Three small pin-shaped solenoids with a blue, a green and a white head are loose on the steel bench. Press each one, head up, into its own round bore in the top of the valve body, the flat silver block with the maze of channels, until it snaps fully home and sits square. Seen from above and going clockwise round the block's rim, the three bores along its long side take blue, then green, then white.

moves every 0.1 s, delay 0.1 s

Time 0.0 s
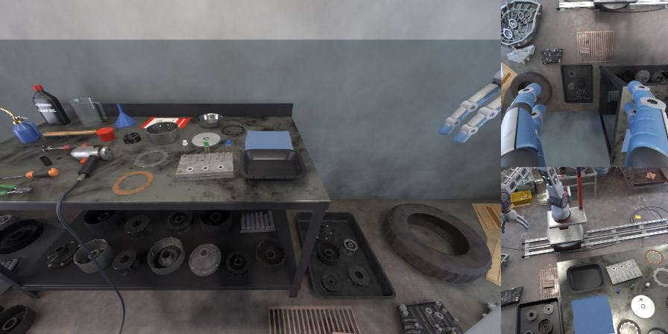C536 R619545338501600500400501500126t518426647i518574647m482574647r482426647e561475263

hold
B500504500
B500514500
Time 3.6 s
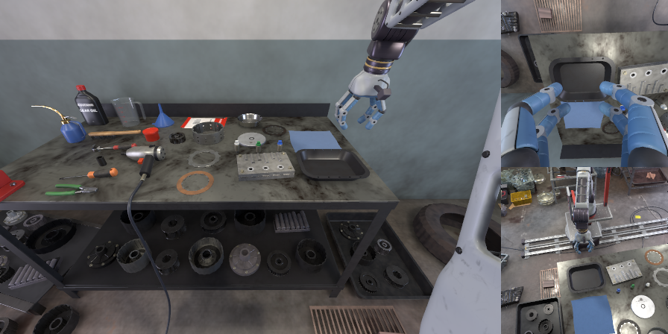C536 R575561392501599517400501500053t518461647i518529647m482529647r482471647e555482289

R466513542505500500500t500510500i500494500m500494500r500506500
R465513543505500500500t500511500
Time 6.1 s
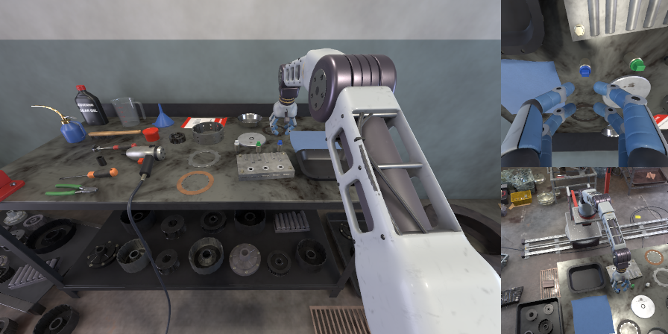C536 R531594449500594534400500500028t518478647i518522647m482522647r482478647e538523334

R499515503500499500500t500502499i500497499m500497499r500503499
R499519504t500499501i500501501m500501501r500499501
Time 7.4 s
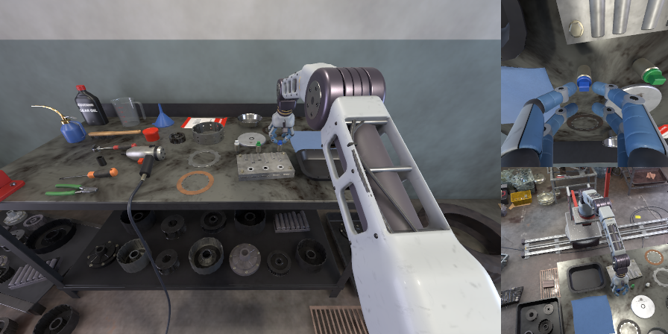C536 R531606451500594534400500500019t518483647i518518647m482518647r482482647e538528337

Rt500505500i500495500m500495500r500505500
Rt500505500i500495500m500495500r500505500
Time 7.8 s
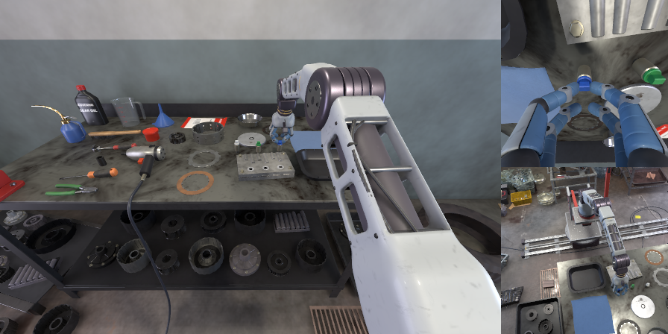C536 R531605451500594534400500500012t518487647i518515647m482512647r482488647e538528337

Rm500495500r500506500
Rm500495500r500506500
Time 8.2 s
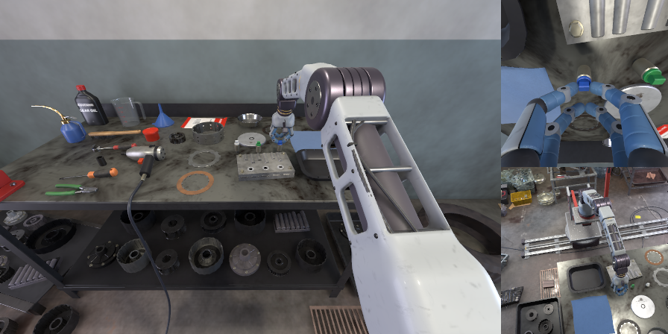C536 R531606451500594534400500500014t518485647i518515646m482507647r482493647e538528337

hold
Rt500507498i500491498m500492496r500509496
Ri500490497m500491496r500510496
Rt500507498i500489497m500490496r500511496
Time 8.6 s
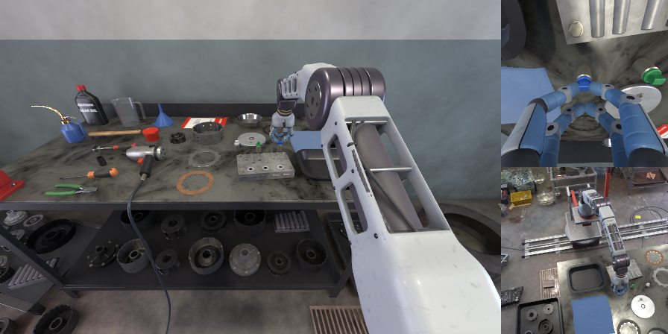C536 R531606451500594534400500500011t518487646i518514646m482506646r482494646e538528337

Rt500508497i500488496m500488495r500512495
Rt500510496i500487495m500487494r500514494
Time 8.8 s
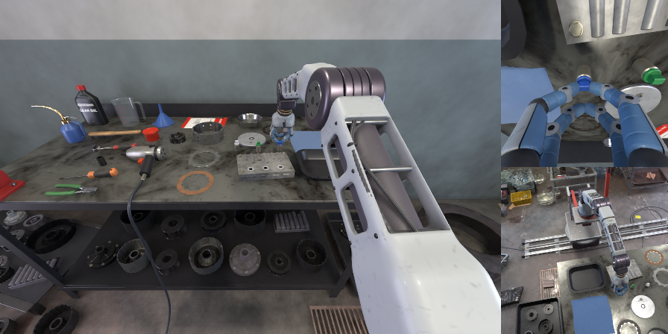C536 R531605451500594534400500500010t518487646i518513646m482506646r482495646e538528337

Ri500486494m500486493r500515493
R500498500t500510496
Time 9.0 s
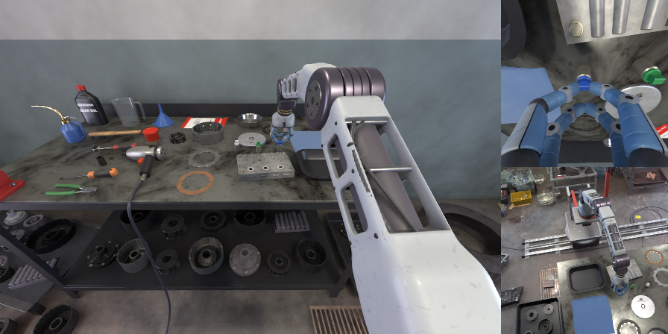C536 R531605451500594534400500500010t518487646i518513646m482506646r482495646e538528337

R500494499
R500485497501500501500
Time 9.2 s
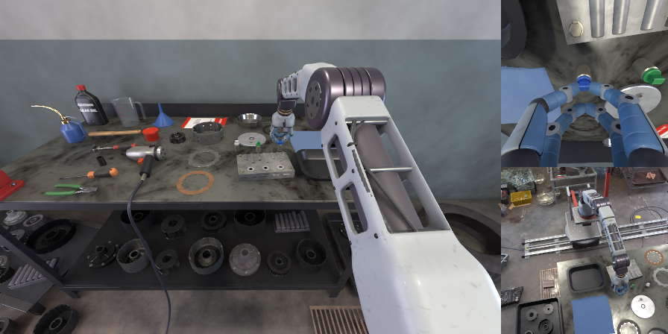C536 R531605451500594534400500500009t518488646i518513646m482506646r482495646e538528337

R500475493t500509496i500487495m500487494r500513494
R499469483500500501500
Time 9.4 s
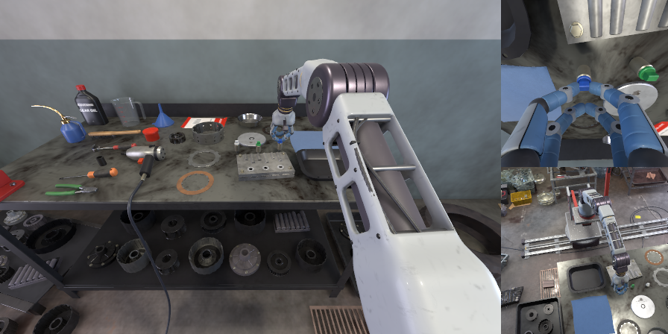C536 R531602450499594534400499500009t518488646i518513646m482506646r482495646e538526336

R497471469t500511495i500484493m500484492r500516492
R496478458499500501500t500513494i500481491m500481490r500519490
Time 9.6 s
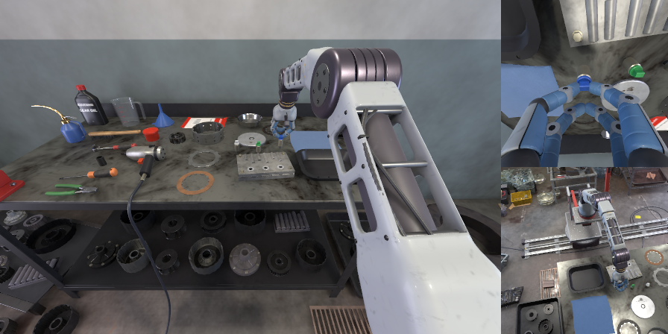C536 R530595445499594534400499500009t518488646i518513646m482506646r482495646e538521332

R495489451t500515493i500478489m500479488r500521488
R495498449499500501500t500516492i500475487m500476486r500524486
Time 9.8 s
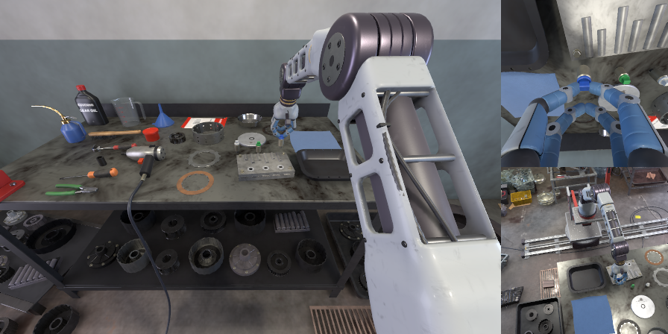C536 R529591436498594534400498500009t518488646i518513646m482506646r482496646e538511325

R495499448t500518491i500473485m500474484r500526484
R495502452499500501500t500519491i500471485m500473484r500527483
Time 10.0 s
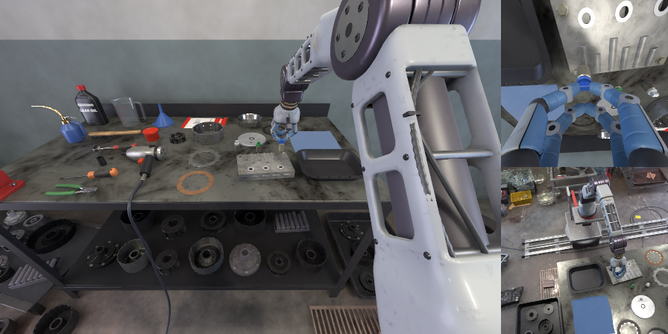C536 R528591425498594534400498500009t518488646i518513646m482506646r482496646e538502317

R495504459
R497507471499500501500i500471484
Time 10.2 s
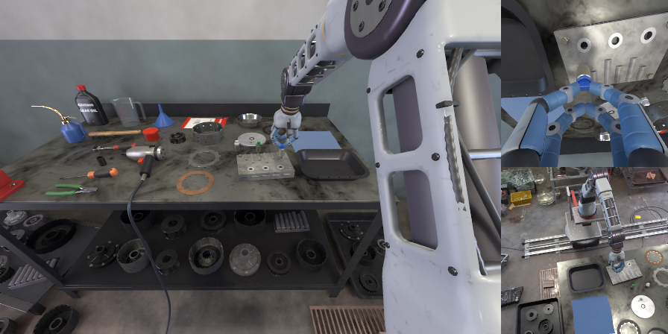C536 R527592415497594534400497500008t518489646i518513646m482506646r482496646e538495309

R499507483
R500507493
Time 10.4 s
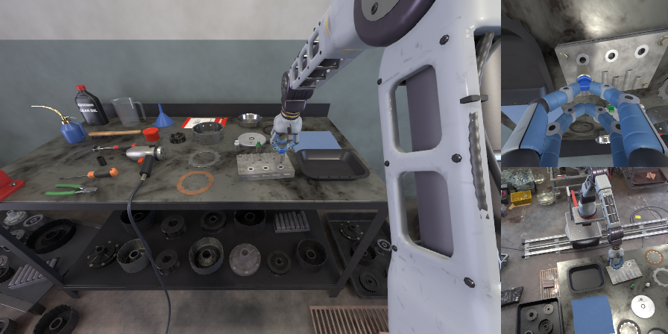C536 R527593410496594534400496500008t518489646i518513646m482506646r482496646e538492305

hold
hold
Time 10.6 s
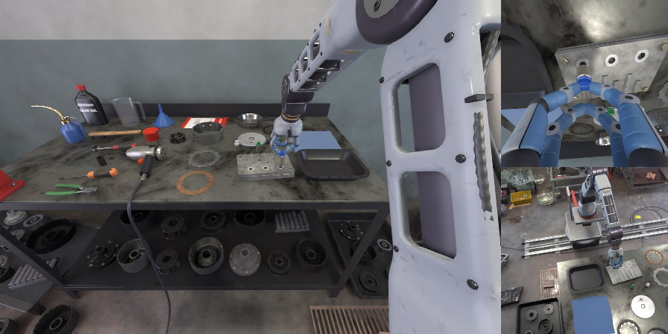C536 R527595409496594534400496500008t518489646i518513646m482506646r482496646e538491304

hold
R500500500
R500502500500500501500
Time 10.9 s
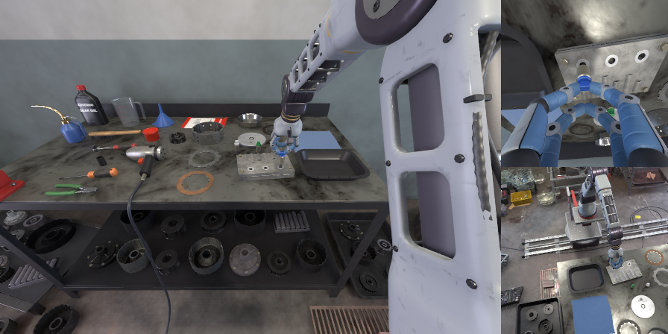C536 R527595409496594534400496500008t518489646i518513646m482506646r482496646e538491305

R501503500
R501505500
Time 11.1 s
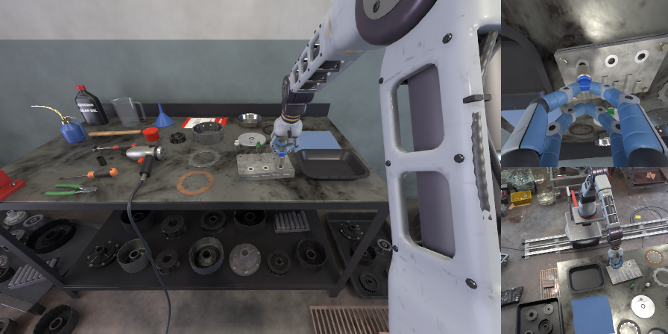C536 R527595409496594534400495500008t518489646i518513646m482506646r482496646e538492305

R500505499
R500506499
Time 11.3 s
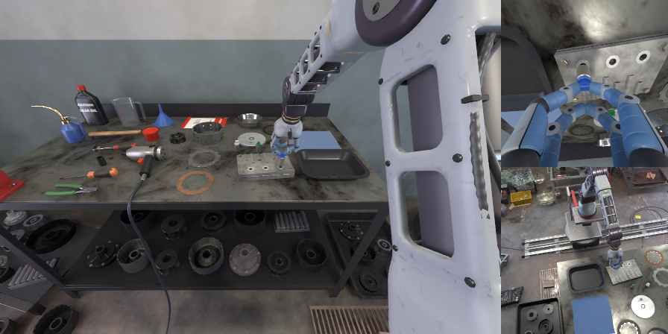C536 R527596409495594534400495500008t518489646i518513646m482506646r482496646e538492305

R500505500
R500506500
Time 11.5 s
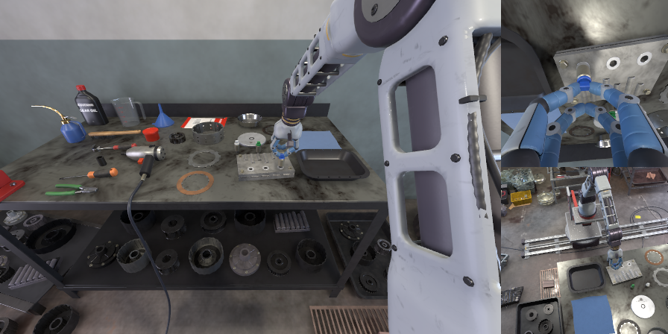C536 R527598409495594534400495500008t518489646i518513646m482506646r482496646e538492305

R500505500
R500505500
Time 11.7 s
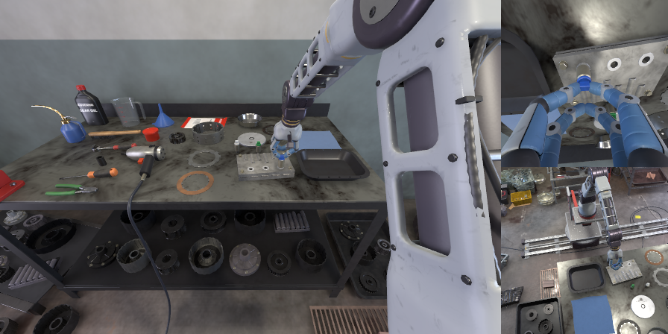C536 R527599409495594534400495500008t518489646i518513646m482506646r482496646e538492306

R500506500
R500508500
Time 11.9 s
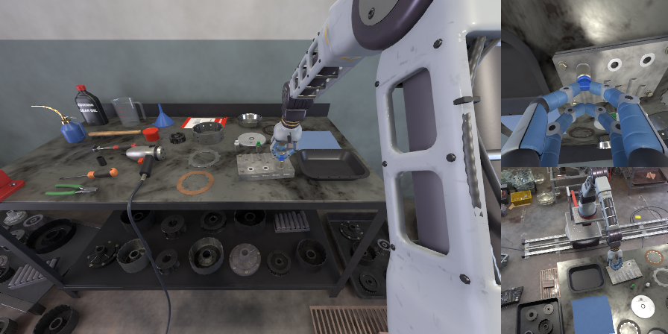C536 R527599409495594534400495500008t518489646i518513646m482506646r482496646e538493306

R500510499
R500512499499500500500
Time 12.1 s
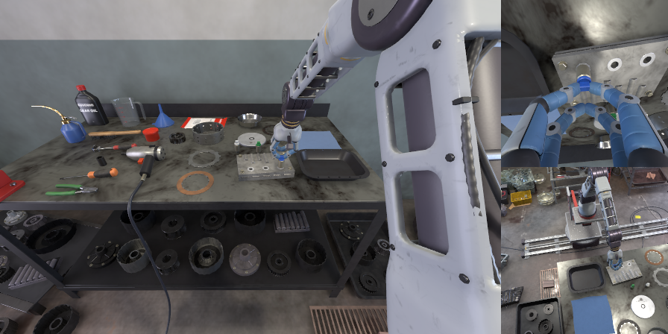C536 R527600409495594534400495500008t518489646i518513646m482506646r482496646e538493307

R500514499i500472485
R500500500500500500500
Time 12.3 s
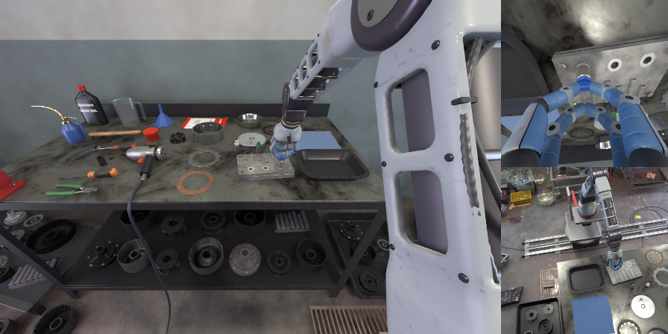C536 R527600409495594534400495500008t518489646i518513646m482506646r482496646e538493307

hold
hold
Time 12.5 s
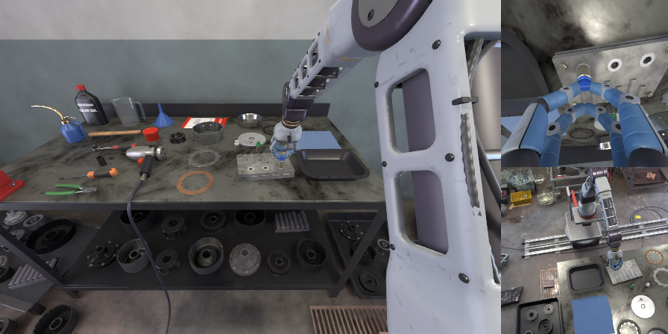C536 R527599409495594533400495500008t518489646i518513646m482506646r482496646e538493306

R500501500
hold
hold
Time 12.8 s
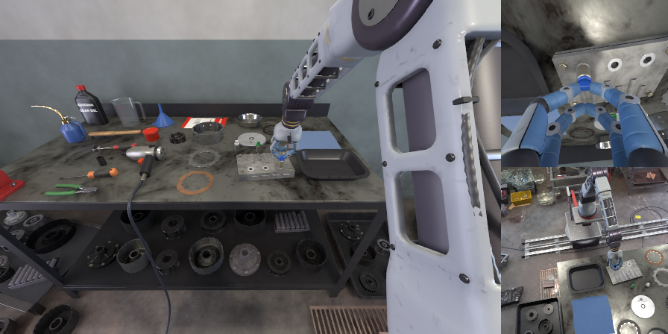C536 R527600409495594534400495500008t518489646i518513646m482506646r482496646e538493306

R500499499499500500500
R500497499
hold
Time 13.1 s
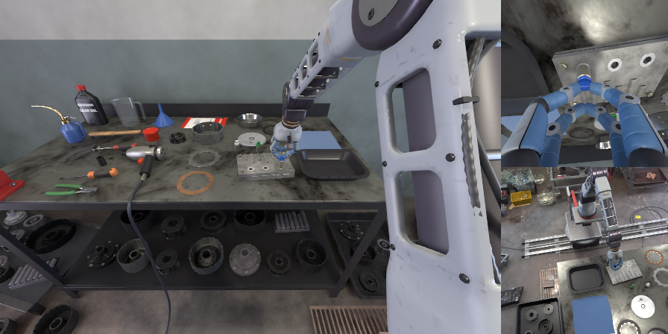C536 R527600409495594533400495500008t518489646i518513646m482506646r482496646e538493306

hold
R500499500
hold
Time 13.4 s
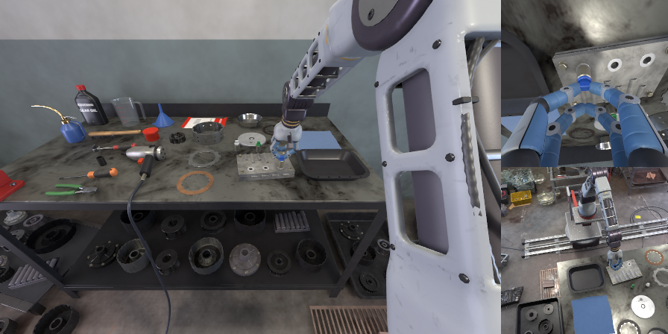C536 R527600409495594533400495500008t518489646i518513646m482506646r482496646e538493306

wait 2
R500500500t500511495i500482492m500483491r500517491
Rt500502499i500497499m500497499r500503499
Rt500499500i500501500m500501500r500499500
Rm500501500r500498500
Rt500499500i500501500m500501500
Rm500501500r500499500
Rt500496500i500504500m500504500r500497500
